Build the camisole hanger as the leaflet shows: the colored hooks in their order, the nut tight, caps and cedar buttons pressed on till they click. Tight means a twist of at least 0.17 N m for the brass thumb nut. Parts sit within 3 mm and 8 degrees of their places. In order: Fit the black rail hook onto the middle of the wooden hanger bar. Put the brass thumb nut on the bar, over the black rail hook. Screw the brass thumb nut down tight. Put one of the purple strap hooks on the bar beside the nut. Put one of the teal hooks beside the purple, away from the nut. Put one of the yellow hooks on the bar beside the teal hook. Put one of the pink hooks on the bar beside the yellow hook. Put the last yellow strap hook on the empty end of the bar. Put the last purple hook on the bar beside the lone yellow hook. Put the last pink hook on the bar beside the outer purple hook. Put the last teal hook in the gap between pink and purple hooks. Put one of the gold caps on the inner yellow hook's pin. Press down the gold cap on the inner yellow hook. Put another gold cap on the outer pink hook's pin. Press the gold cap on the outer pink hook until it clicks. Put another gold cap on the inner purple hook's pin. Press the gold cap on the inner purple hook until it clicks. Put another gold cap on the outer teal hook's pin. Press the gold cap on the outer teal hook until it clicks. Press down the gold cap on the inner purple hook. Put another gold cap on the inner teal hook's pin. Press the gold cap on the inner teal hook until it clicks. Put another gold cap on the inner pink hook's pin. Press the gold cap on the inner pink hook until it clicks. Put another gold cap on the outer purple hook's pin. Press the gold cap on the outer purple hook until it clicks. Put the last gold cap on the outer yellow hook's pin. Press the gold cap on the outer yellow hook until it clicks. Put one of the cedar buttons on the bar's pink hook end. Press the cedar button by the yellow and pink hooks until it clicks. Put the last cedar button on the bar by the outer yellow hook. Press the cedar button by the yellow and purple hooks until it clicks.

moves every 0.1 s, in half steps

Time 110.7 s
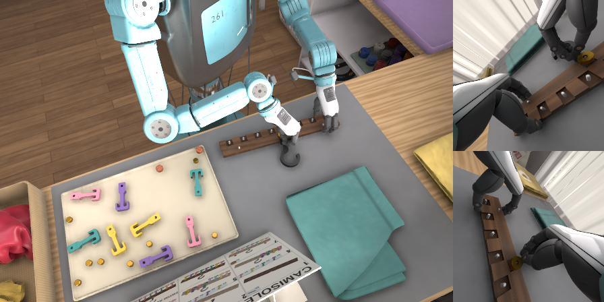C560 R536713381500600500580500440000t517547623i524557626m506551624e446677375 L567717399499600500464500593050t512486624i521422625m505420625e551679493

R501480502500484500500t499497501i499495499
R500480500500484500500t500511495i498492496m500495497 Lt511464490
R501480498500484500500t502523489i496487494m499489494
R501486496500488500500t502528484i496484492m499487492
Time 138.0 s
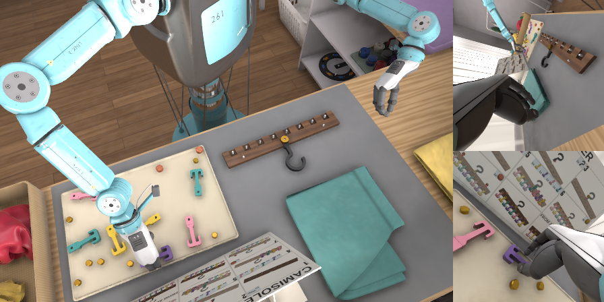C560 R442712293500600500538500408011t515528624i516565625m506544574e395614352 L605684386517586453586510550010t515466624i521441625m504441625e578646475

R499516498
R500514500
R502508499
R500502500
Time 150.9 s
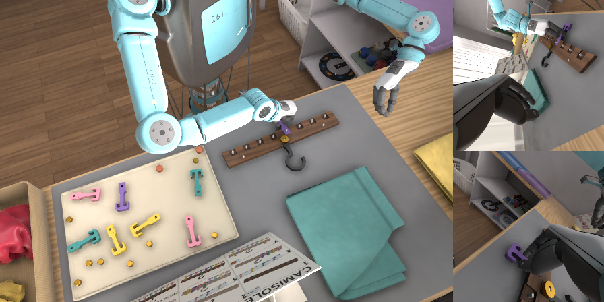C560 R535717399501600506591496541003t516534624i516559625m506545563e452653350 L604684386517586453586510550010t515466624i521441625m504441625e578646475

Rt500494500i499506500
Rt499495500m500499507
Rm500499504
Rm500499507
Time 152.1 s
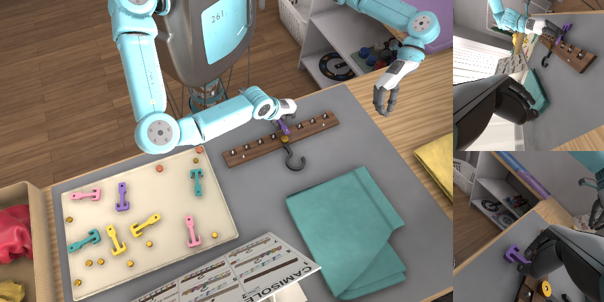C560 R534714399502600506591496541011t515528624i516565625m506543574e451652350 L604684386517586453586510550010t515466624i521441625m504441625e578646475

R489476491
R484476486500502500500
R476476482500504500500
R469476478498506501500
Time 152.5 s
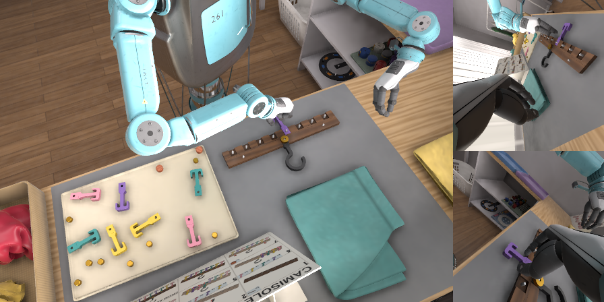C560 R530708396502600506592496539011t515528624i516565625m506544574e447649347 L604684386517586453586510550010t515466624i521441625m504441625e578646475

R463474471498506501500
R455476465499508502500
R449476460499508502500
R442478456498508501500
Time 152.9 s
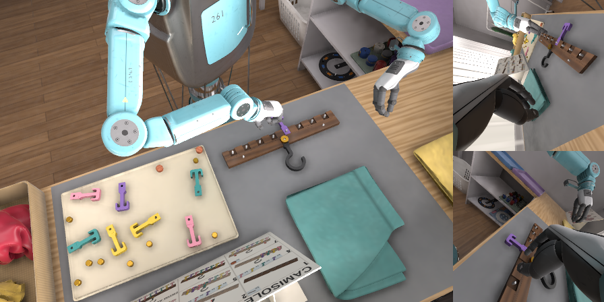C560 R520703388501600504594497534011t515528624i516565625m506544574e436643344 L604684386517586452586510550010t515466624i521441625m504441625e578646475

R436482449500506500500
R431484445500506500500
R426488444498508501500
R424490442499508502500
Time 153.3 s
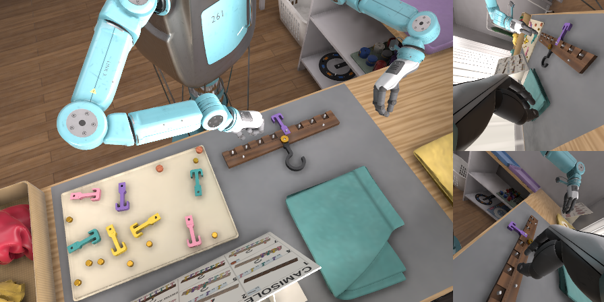C560 R505700377502600503596497529011t515528624i516565625m506544574e418633344 L604684386517586452586510550010t515466624i521441625m504441625e578646475

R424494442499508502500
R424496442499506502500
R426500444498506501500
R429504445498508501500
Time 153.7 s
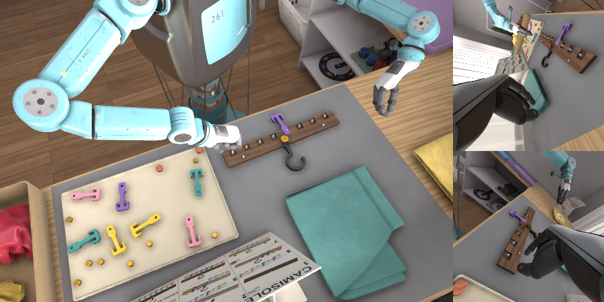C560 R490699366501600502597498525011t515528624i516565625m506544574e402621348 L604684386517586452586510550010t515466624i521441625m504441625e578646475

R434508448499508502500
R439510453499508502500
R446512457498508501500
R452514462498508501500
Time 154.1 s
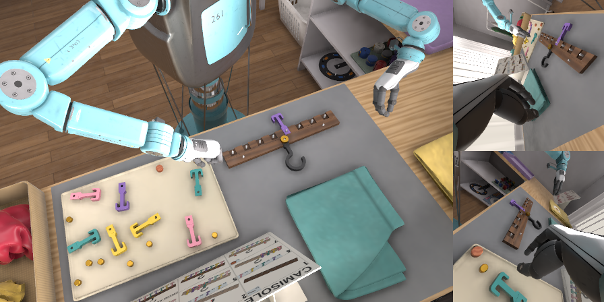C560 R476701355501600501598499518011t515528624i516565625m506544574e394613353 L604684386517586453586510550010t515466624i521441625m504441625e578646475

R460514470498506501500
R466516474499506502500
R471518479499506502500
R479518483500506500500
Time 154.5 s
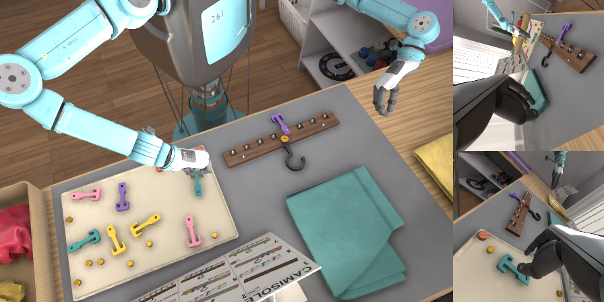C560 R469705350500600500599500513011t515528624i516565625m506544574e392611355 L604684386517586453586510550010t515466624i521441625m504441625e578646475

R487516489
R490516493
R495514495
R498512499
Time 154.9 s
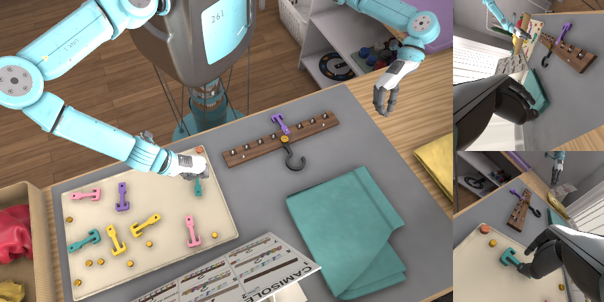C560 R467708348500600500599500512011t515528624i516565625m506544574e392611354 L604684386517586453586510550010t515466624i521441625m504441625e578646475

hold
hold
hold
R500506500
R500510500
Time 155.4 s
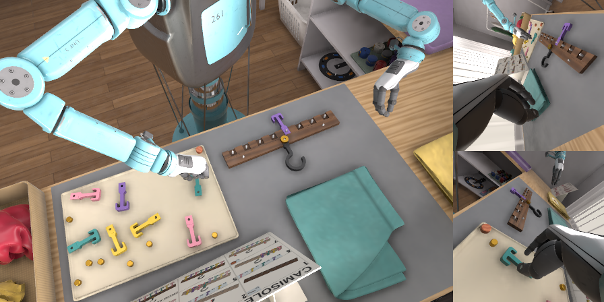C560 R467709348500600500599500512011t515528624i516565625m506543574e393612354 L604684386517586453586510550010t515466624i521441625m504441625e578646475

R500514500
R500514500498500501500
R500516500
R502516499
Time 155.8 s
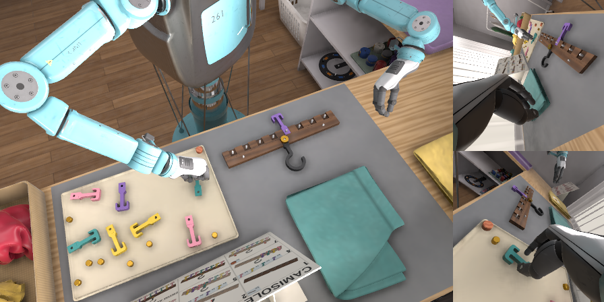C560 R467712348500600500599500512011t515528624i516565625m506543574e394614353 L604684386517586453586510550010t515466624i521441625m504441625e578646475

R502516499
R500514500
R500508500
hold
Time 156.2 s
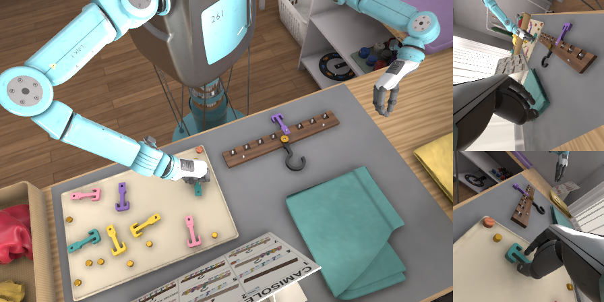C560 R467715348500600500599500513011t515528624i516565625m506544574e395615353 L604684386517586453586510550010t515466624i521441625m504441625e578646475

hold
Rt500503500i500497500
Rt500505500i500495500
hold
Rt500504500i500495500
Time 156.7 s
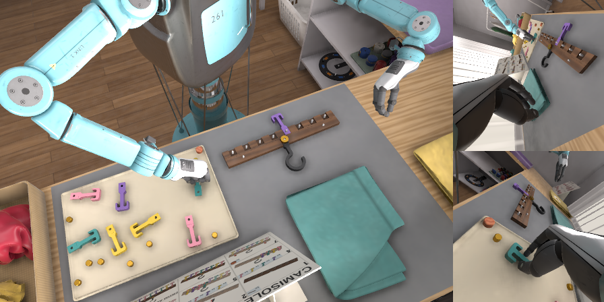C560 R467715348500600500599500513005t515532624i516561625m506544574e395615353 L604684386517586453586510550010t515466624i521441625m504441625e578646475

Rt500504500i501495500
Rt500504500i501495500
Rt500504500i501495500
Rt500504499i500495499
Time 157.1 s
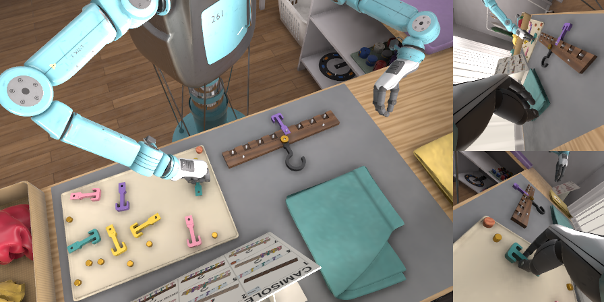C560 R467715348500600499599500513000t515535625i516557626m506544574e395615353 L604684386517586453586510550010t515466624i521441625m504441625e578646475

Rt501512496i502487495m500500498
Rt502521491i504479490m500500497
R500502500t502523490i504478489m500500497
Rt502524491i504478490m500500497
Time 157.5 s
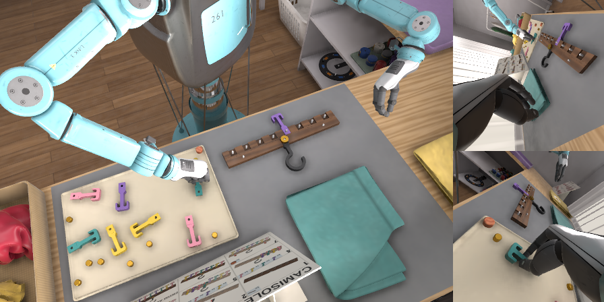C560 R467715348500600499599500513000t515537624i517555625m506544571e395616353 L604684386517586453586510550010t515466624i521441625m504441625e578646475

Rm500500497
Rt503523491m500500497
Rm500500497
R500500500
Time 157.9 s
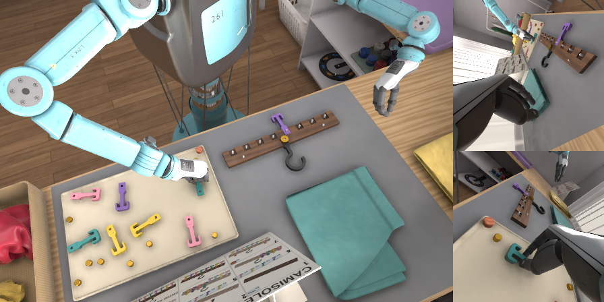C560 R467715348500600500599500512000t515537624i517556626m506544567e395616353 L604684386517586453586510550010t515466624i521441625m504441625e578646475

R500494500i503477489m500500497
R501486502
R503482503t504522491m500500497
R505480503
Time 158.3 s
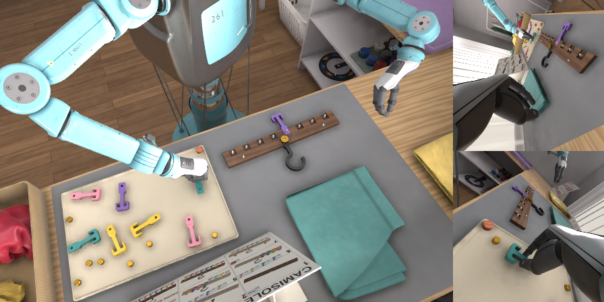C560 R467712349500600500599500513000t515537624i517556626m507544564e394614353 L604684386517586453586510550010t515466624i521441625m504441625e578646475

R510478506
R515476510m500501499
R521476515500498500500
R526476518
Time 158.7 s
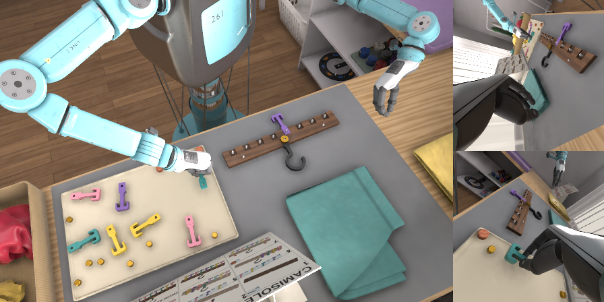C560 R471707351500600499599500513000t515537624i517556625m507545563e393613354 L604684386517586453586510550010t515466624i521441625m504441625e578646475

R532476524502498499500
R539476528500498500500
R547478535500496500500
R552478537
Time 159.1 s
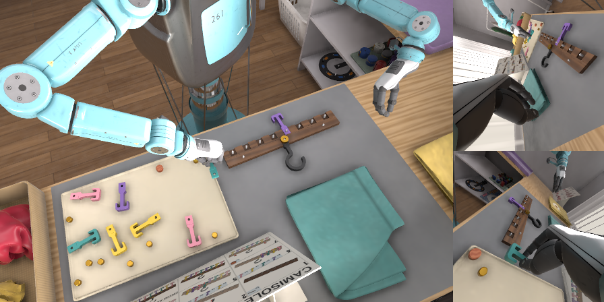C560 R480702357500600500599500515000t515537624i517556625m507545563e395615352 L604684386517586453586510550010t515466624i521441625m504441625e578646475

R559480542499498498500
R565482546499496498500
R568486551e553538475
R573490554502498499500t505522491
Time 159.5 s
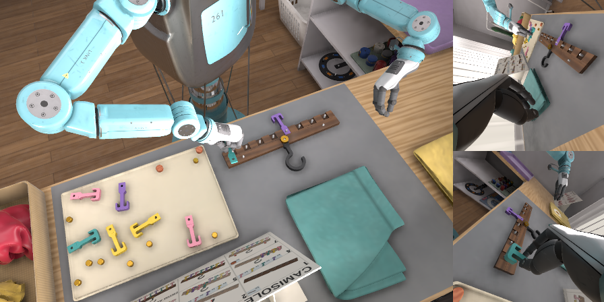C560 R494699367501600499598499517000t515537624i517556625m507545563e404622348 L604684386517586453586510550010t515466624i521441625m504441625e578646475

R578492557499498498500
R579496559499496498500
R579498559
R578500557500498500500
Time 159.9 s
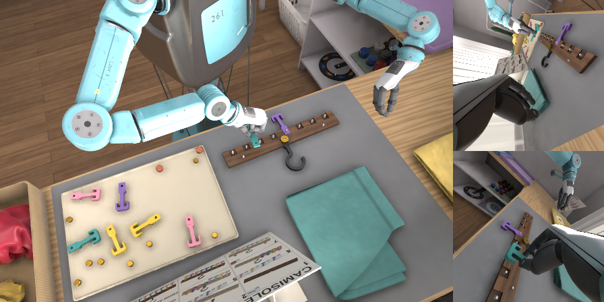C560 R511698380501600499598499520000t516537624i517556625m507545563e421634343 L604684386517586453586510550010t515466624i521441625m504441625e578645475

R578504555500498500500
R575506554499496498500e593542505
R571510553499496498500
R565512548
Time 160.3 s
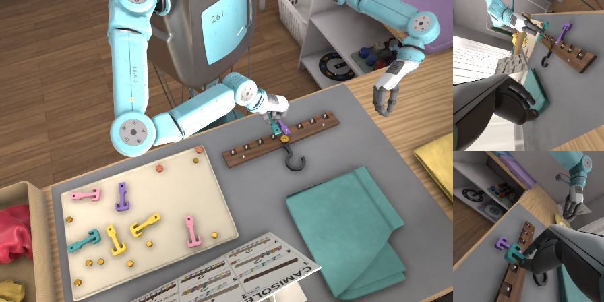C560 R527700391501600499598499522000t516537624i517556625m507545563e441644344 L604684385517586453586510550010t515466624i521441625m504441625e578646475

R559514546500498500500
R553516541499496498500
R548520537
R542522532501496498500
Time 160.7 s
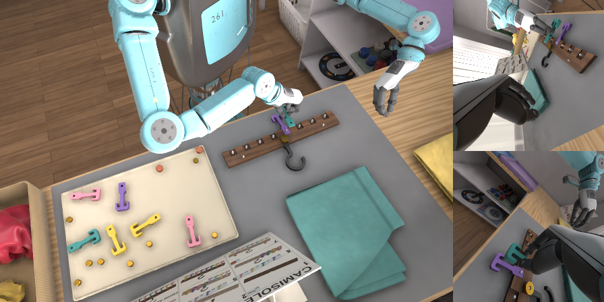C560 R538704399502600499597498524000t516537624i517556625m507545563e455650349 L604684386517586453586510550010t515466624i521441625m504441625e578646475

R534520526
R529520521
R521520517500498500500
R516520512
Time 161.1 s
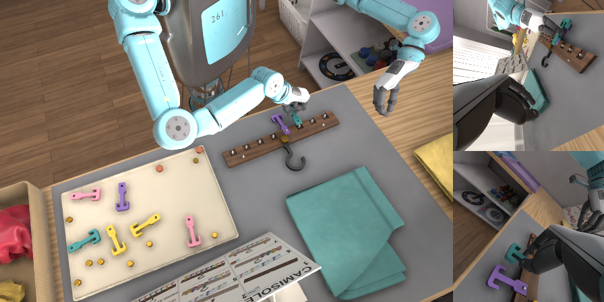C560 R544708403502600500597498525000t516537624i517556625m507545563e461654353 L604684386517586453586510550010t515466624i521441625m504441625e578646475

R510518507
R507518504499500498500t505523491e508504506
R505516503
R502514501
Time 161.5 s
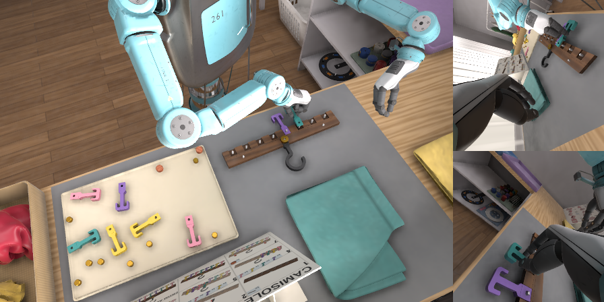C560 R546712404503600499597498526000t516537624i517556625m507545563e463655355 L604684386517586453586510550010t515466624i521441625m504441625e578646475

hold
hold
hold
R502502499500496500500
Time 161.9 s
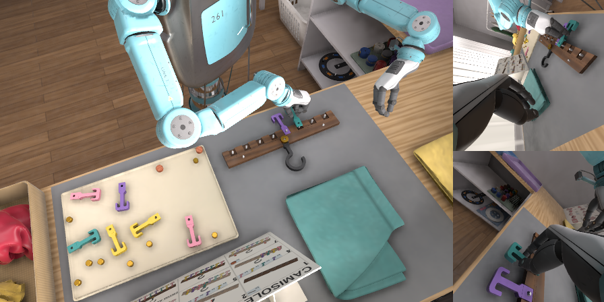C560 R546712404503600499597497526000t517537624i517556625m507545563e463655355 L604684386517586453586510550010t515466624i521441625m504441625e578646475

R501504498499490498500
R503506497499488498500
R501506498501488498500
hold
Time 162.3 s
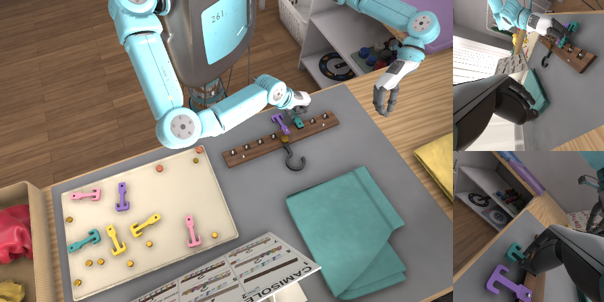C560 R546713404504600500594496533000t517537624i517556625m507545563e463654354 L604684386517586453586510550010t515466624i521441625m504441625e578646475

hold
hold
R502500499500498500500
R501502502501496502500
R501504502
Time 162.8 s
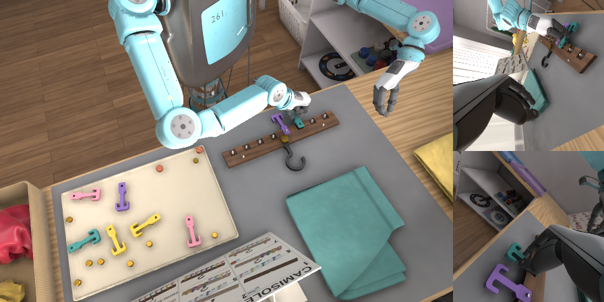C560 R546714404504600500594496535000t517537624i517556625m507545563e463653354 L604684386517586453586510550010t515466624i521441625m504441625e578646475

R500504500
R500504500
R498504501
hold
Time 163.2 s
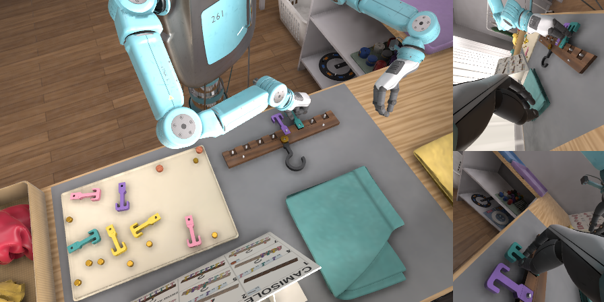C560 R546715404504600500593497536000t517537624i517556625m507545563e463654354 L604684386517586453586510550010t515466624i521441625m504441625e578646475

R500502500
hold
hold
R500502500
R500504500500498500500
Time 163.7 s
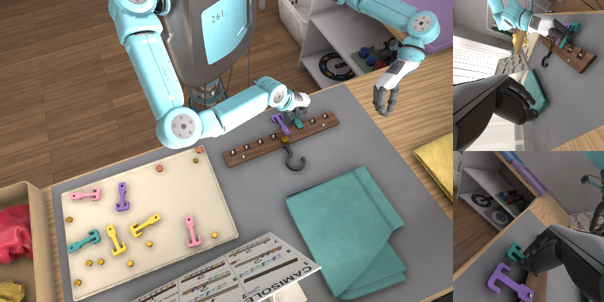C560 R546715404504600500593497536000t517537624i517556625m507545563e463654354 L604684386517586453586510550010t515466624i521441625m504441625e578646475

R500506500
R500506500
R500506500
R500506500
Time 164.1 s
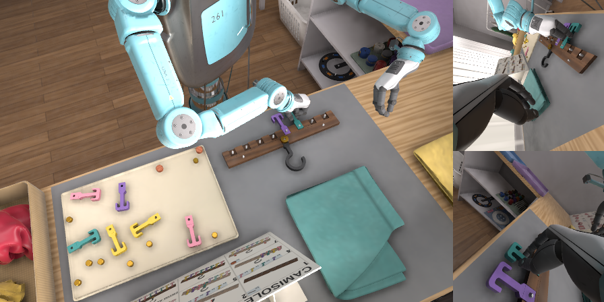C560 R546716404504600500593497536000t517537624i517556625m507545563e463654355 L604684386517586453586510550010t515466624i521441625m504441625e578646475

hold
hold
hold
Rt502512496i501488496
Rt499500500i500499500
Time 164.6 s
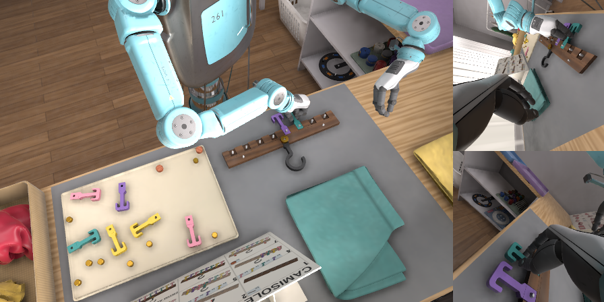C560 R546717404504600500593497536000t517537624i517556626m507545563e463654355 L604684386517586453586510550010t515466624i521441625m504441625e578646475

Rt500499500i500501500
Rt500498500i500501500
Rt500498499i500502499
Rt500498500i500502500
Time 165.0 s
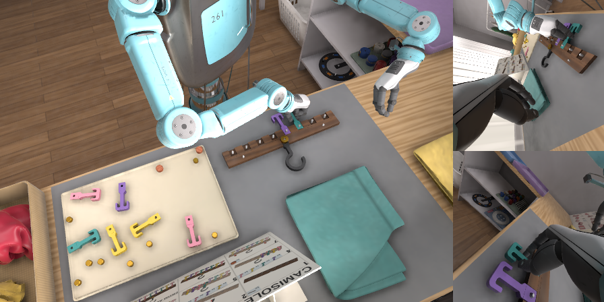C560 R546717404504600500593497536003t516534624i517558626m507545563e463654355 L604684386517586453586510550010t515466624i521441625m504441625e578646475

Rt500493500i499508500m500498503
Rt500494500i499507500m500497505
Rt499496500m500499507
Ri499501500m500500504
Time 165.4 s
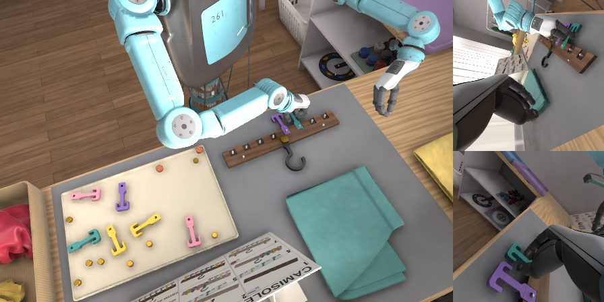C560 R546717404504600500593497536010t516529624i516565626m507542567e463654355 L604684386517586453586510550010t515466624i521441625m504441625e578646475

Rm500500503
Rm500500502
Rm500500502
Rm500500502
Rm500500502
R500498500
R500494500m500501502
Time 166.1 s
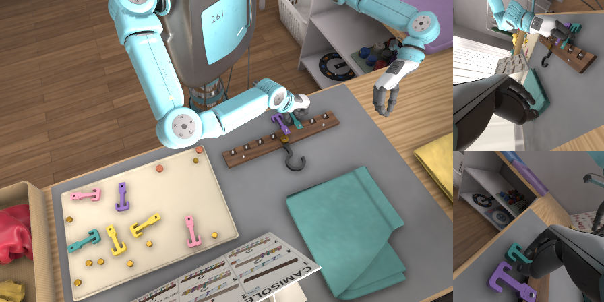C560 R546717404504600500593497536011t515528624i515565626m507542573e463654355 L604684386517586453586510550010t515466624i521441625m504441625e578646475

R499490498
R497490497
R495488495
R495488495
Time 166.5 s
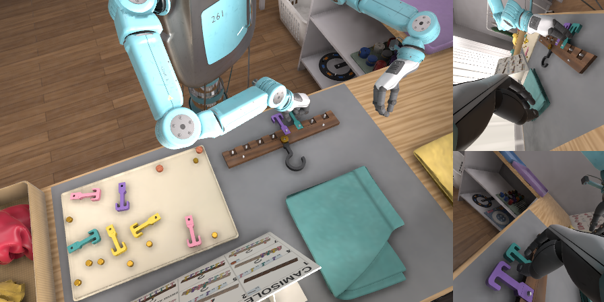C560 R545714404504600500593497536012t515528624i515565626m507543574e463653354 L604684386517586453586510550010t515466624i521441625m504441625e578646475

R492486492
R489486491500498500500
R484486488500494500500
R479486485500492500500
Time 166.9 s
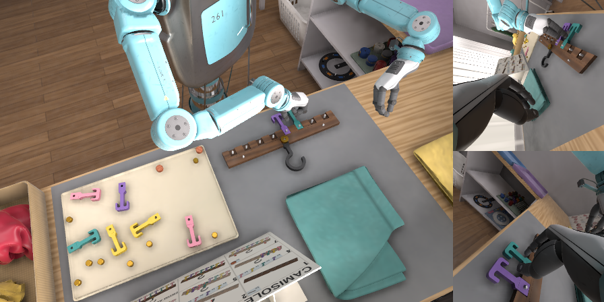C560 R543711402504600500592496538011t515528624i515565626m507543574e460651351 L604684386517586453586510550010t515466624i521441625m504441625e578646475

R476484480500488500500
R473484477500482500500
R468484474501478502500
R463484471501476502500
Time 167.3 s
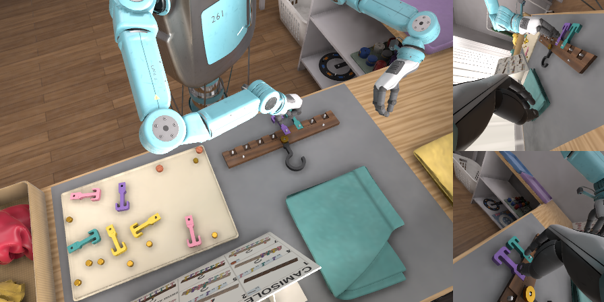C560 R537708397504600501587496549011t515528624i515565626m507543574e455645346 L604684386517586453586510550010t515466624i521441625m504441625e578646475

R458484468500474500500
R454484463500474500500
R449484460501474502500e461456478
R444486455501472502500
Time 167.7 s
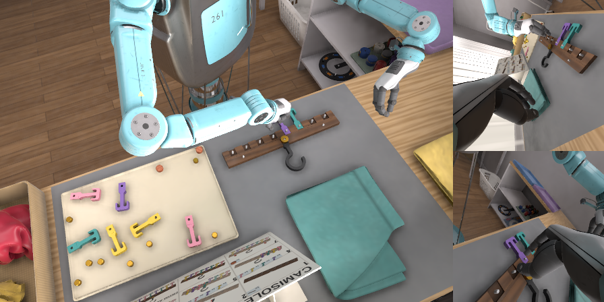C560 R527704389503600501576497565011t515528624i515565626m507543574e447636341 L604684386517586452586510550010t515466624i521441625m504441625e578646475

R441488452499472502500
R436490449499472502500
R433488446501474502500
R428490443501474502500
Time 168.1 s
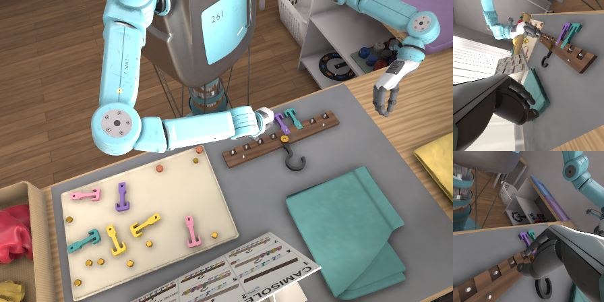C560 R513702379502600501562497579011t515528624i515565626m507543574e435631340 L604684386517586452586510550010t515466624i521441625m504441625e578646475

R426492442500472500500
R423492441500472500500
R421492439499472502500
R420494437499472502500e456476506
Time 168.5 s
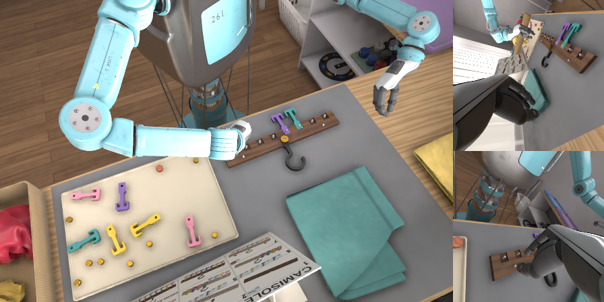C560 R497700366502600502545498589011t515528624i515565626m507543574e422627341 L604684386517586452586510550010t515466624i521441625m504441625e578646475

R418496438499472502500
R418498436501472502500
R418500436501472502500
R420500437498474501500
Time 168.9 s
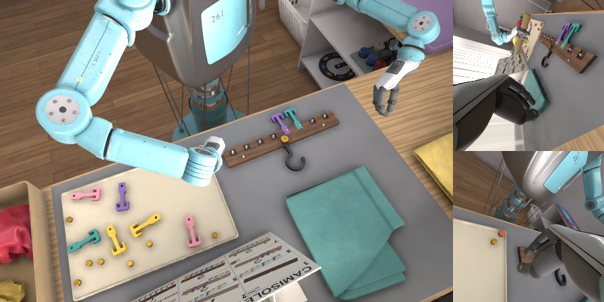C560 R479699353502600502526497597011t515528624i515565626m507543574e414623343 L604684386517586453586510550010t515466624i521441625m504441625e578646475

R423500439498474501500
R425502440499472502500
R428504441499472502500
R430506443499472502500
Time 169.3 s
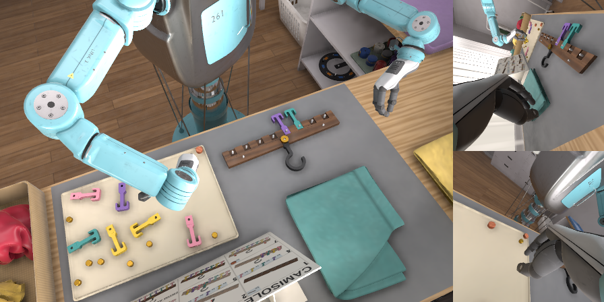C560 R463699340501600502506498600011t515528624i515565626m507543574e409621345 L604684386517586453586510550010t515466624i521441625m504441625e578646475

R433508446499474502500
R438508451497474503500
R443508454496472501500
R446508457498472501500
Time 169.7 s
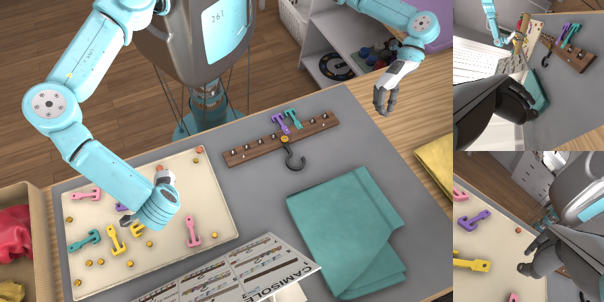C560 R449701330501600501487499599011t515528624i515565626m507543574e408621345 L604684386517586453586510550010t515466624i521441625m504441625e578646475

R452510462498472501500
R457510466499474502500e509498495
R462510469499474502500
R465510472498474501500
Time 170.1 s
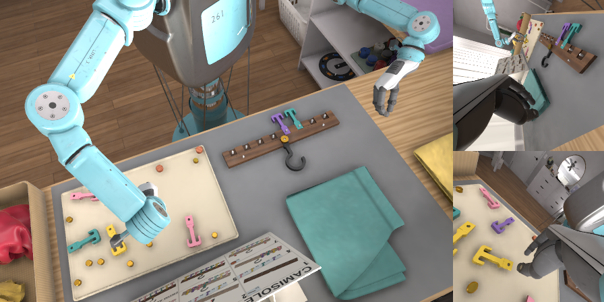C560 R439703322500600501467499595011t515528624i515565626m507543574e410621344 L604684386517586453586510550010t515466624i521441625m504441625e578646475

R469510478498474501500
R474510480498476501500
R481512483498480501500
R484512486500484500500
